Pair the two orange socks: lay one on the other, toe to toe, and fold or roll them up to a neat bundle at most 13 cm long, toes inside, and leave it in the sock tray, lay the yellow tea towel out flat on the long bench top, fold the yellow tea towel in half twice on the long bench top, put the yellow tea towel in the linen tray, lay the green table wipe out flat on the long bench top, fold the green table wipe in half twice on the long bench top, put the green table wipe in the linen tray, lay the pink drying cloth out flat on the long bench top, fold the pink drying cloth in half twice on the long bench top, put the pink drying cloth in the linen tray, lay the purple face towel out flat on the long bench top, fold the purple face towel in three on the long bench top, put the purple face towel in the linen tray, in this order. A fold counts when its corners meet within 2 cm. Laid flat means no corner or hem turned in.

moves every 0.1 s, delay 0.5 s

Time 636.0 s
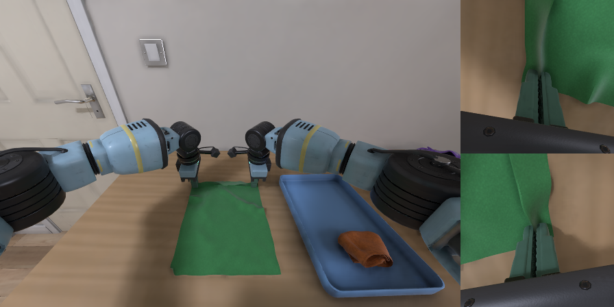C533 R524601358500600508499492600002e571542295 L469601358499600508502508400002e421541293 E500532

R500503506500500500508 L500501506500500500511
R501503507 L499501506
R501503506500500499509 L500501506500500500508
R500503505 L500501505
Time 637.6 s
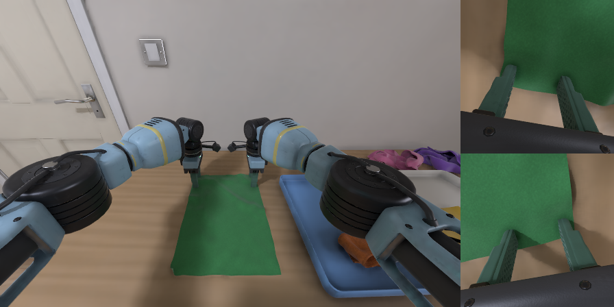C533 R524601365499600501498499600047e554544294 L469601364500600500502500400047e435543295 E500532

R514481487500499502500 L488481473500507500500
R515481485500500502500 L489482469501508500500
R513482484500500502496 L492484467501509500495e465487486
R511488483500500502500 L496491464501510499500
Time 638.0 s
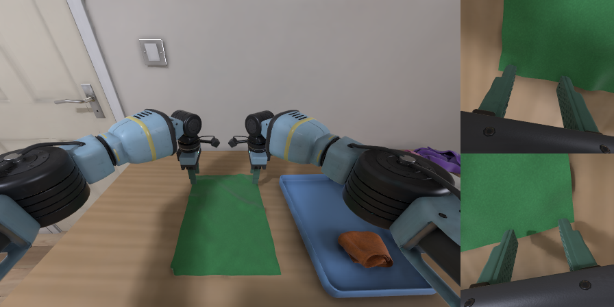C533 R526593362500600504499496600047e565540295 L467593360500600504499504400047e425538294 E500532

R509491483 L499496463501511499500
R508494482499500501500 L502500462502511499500
R507494482 L503501461502510499500e477497488
R507495481500500501500 L504501461502510499500
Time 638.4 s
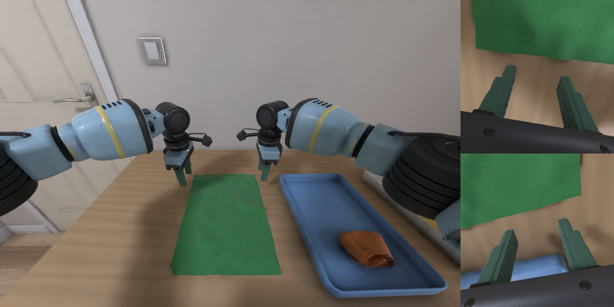C533 R532585356497600504499496600043e579533293 L463585347500600506487506401042e409532289 E500532

R506496481500500501500 L504501462502511499500
R505495481 L505500463502511499500
R504498480499500501497e517496492 L507502462501511499500
R503499481 L511504463502512499500
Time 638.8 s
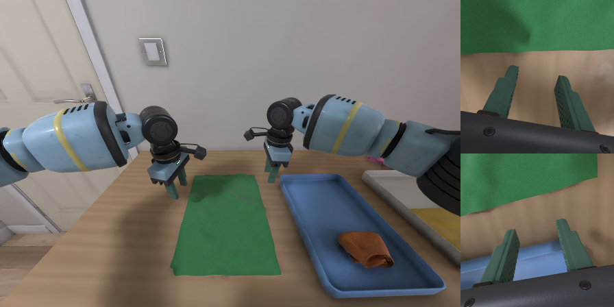C533 R536581348495600504499496600043e589531290 L463584331503600509472509405042e398530283 E500532

R502499482499500501500 L514507465502513499500e497500498
R501499483 L519512470501512499500
R500500486 L522515475501511498500
R501502490 L520513482501508499500
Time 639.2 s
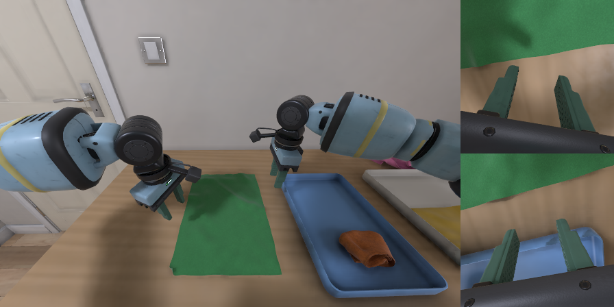C533 R538579338494600504499496600040e598530286 L466584312506599512455514412042e391530279 E500532

R500501494 L514508489501505499500
R500500497 L507504495500503499500
hold
L500500500500500500500
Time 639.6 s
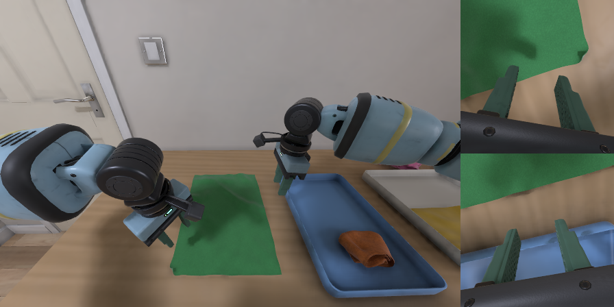C533 R538580332493600504499496600040e602529284 L474590300510599514441517421042e392531280 E500532

hold
hold
L490504490497505503482
L481509483494509505467
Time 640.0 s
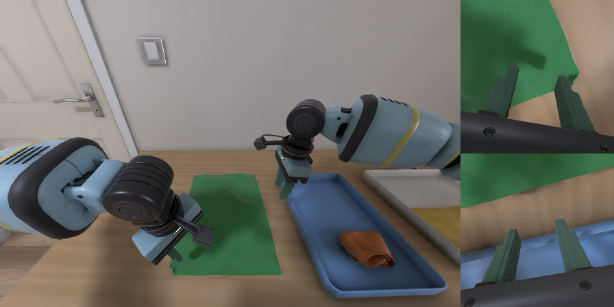C533 R538580330493600504499496600040e603530284 L477591298511598514438518424042e394533282 E500532

L487512490492507507500
L499513501492502508500e516500510
L504513504493500507500
L502512502495500505500
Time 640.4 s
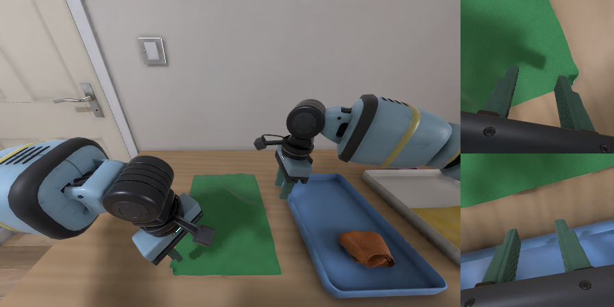C533 R538580330493600504499496600040e603530284 L475592296510599512436515425034e393533281 E500532

L500510499496500504500
L500507500
L501506500499500501500
L500504500500500500507
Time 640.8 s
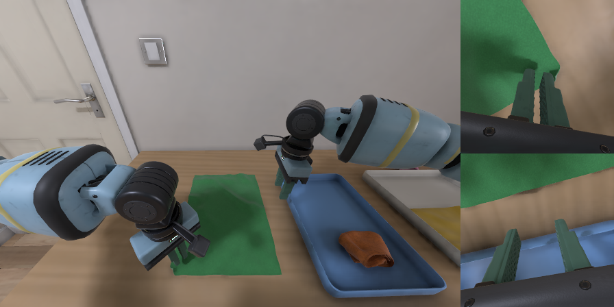C533 R538581331493600503499496600040e603530284 L472599295499600500431499428008e396535283 E500532

L499501498
L497501497500500500511
L497501497500500500500
L497501497500500499506
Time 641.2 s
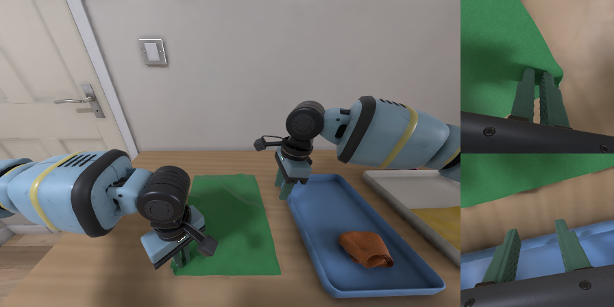C533 R538580331493600503499496600040e603530284 L473602295496600497431495428008e399536285 E500532

L497501497501500499500
L497501497501500499506
L497501497502500498500
L498501498502500498500
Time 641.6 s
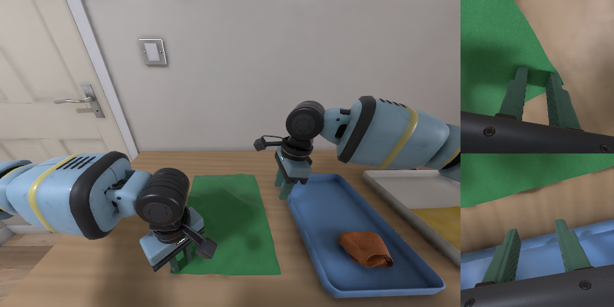C533 R538580331493600504499496600040e603530284 L472602294496600497431495428022e398537285 E500532

L498501499503500497500
L499501499503500497500
L499500500502500498500
L500499500502500498500
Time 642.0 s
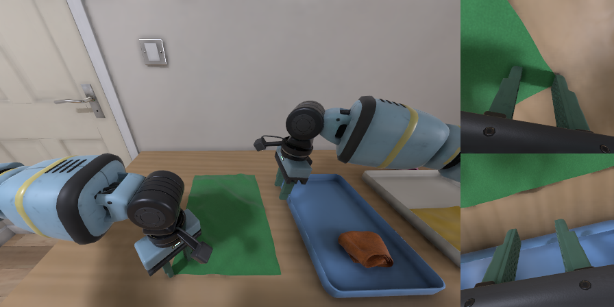C533 R538580331493600504499496600040e603530284 L471602293499600499430499428035e396537283 E500532

L501495500
L501491501500499500500
L503487506500496500500
L505486511500492500500
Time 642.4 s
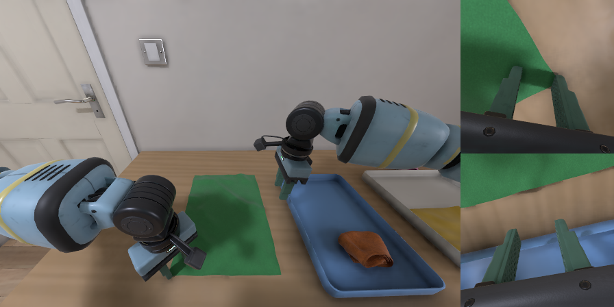C533 R538580331493600504499496600040e603530284 L470602292503600503430504428034e393537282 E500532

L505484516500489500500e508487503
L504482521500486500500
L498483524499485500500
L491486524499485499505
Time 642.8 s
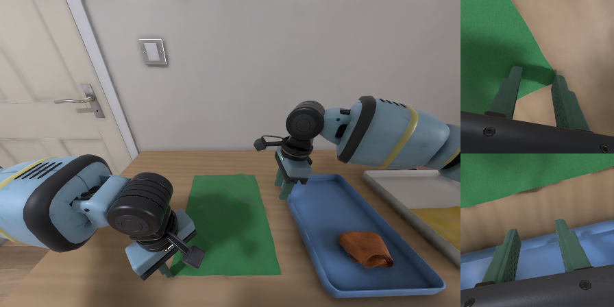C533 R538580331493600504499496600040e603530284 L471598293504600504432506427035e393536281 E500532

L483488524499485499500
L479489525499486499500
L477491526499486499500
L478493526499486499500
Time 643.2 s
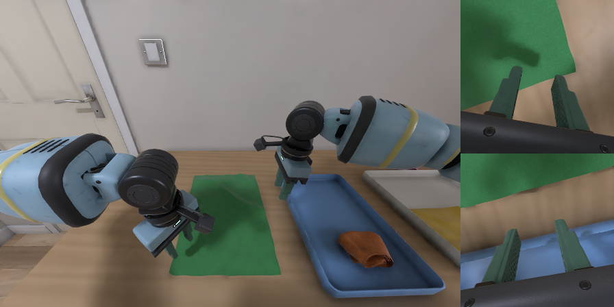C533 R538580331493600504499496600040e603530284 L471590303503600504450505413036e395531282 E500532

L482494526500485499500
L486495526500485499500e501496501
L491496525500485499500
L494496524500486499500
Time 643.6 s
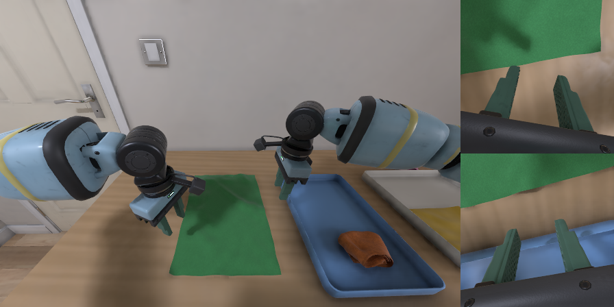C533 R538580331493600504499496600040e603530284 L464586312504600503468504405040e391531280 E500532

L497498518500489500500
L498499512500493500500
L499500506
L500500502500499500500
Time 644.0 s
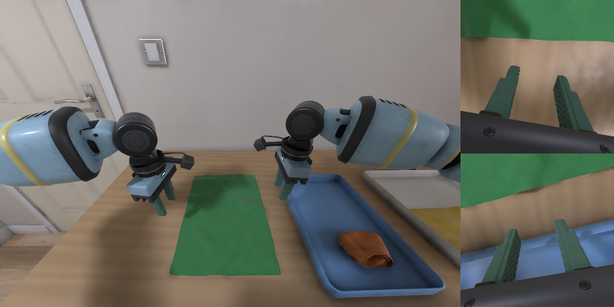C533 R538581331493600504499496600040e603530284 L458584324505600503490504401040e391530279 E500532

hold
hold
R485507500500500499500 L514506502500500501500
R472516501499500497500 L528512503499500502500
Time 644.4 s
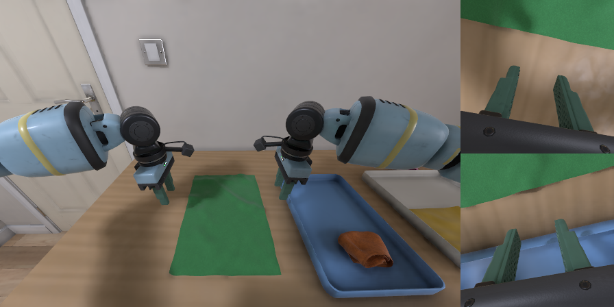C533 R538581331493600504499496600040e603530284 L457584329505600503501503400040e393531280 E500532

R470524501498500496500 L530520504498500503500e529505517
R477529501498500496500 L524524504498500503500
R486533500499500497500 L515529502499500502500
R494535499e493514504 L506531501499500501500
R499526500 L501525500
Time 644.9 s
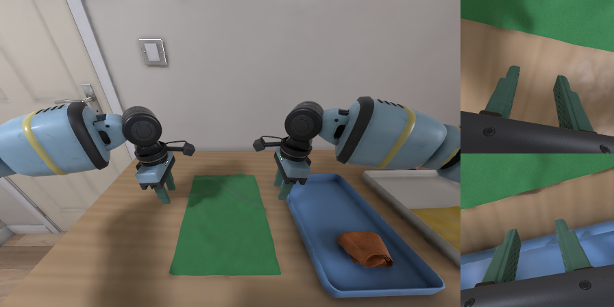C533 R534583331494600503499497600040e598531287 L461585330504600503501503400040e398532284 E500532

R500514500500500500500 L501514500
R500507500 L500507499
R500505499 L500505500
R500504500
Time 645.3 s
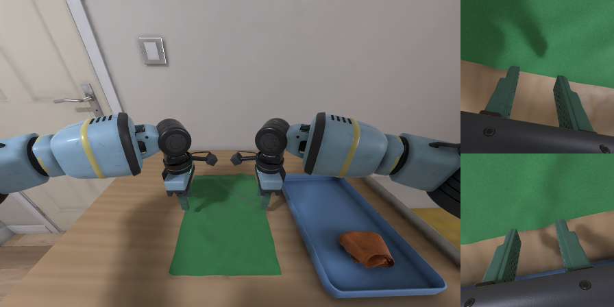C533 R526595331499600501499499600040e590537290 L469596331500600500502500400040e406536288 E500532

R500504500
hold
R500504500500500500495 L500503500500500500495
hold
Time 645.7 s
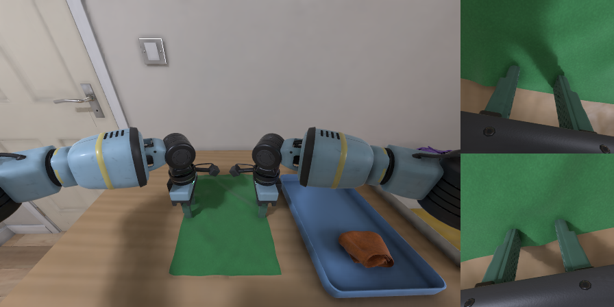C533 R526601331500600501499499600040e590539291 L470602331500600500501500400039e406538289 E500532

R500504500500500500497
hold
hold
hold
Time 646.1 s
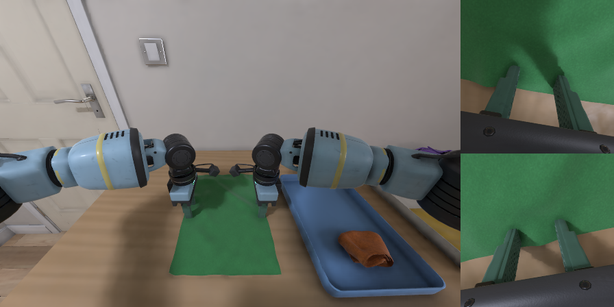C533 R526601331500600501499499600039e590539291 L470602331500600500502500400039e406538289 E500532

hold
hold
R501504500500500500505
hold
R500504500500500500497
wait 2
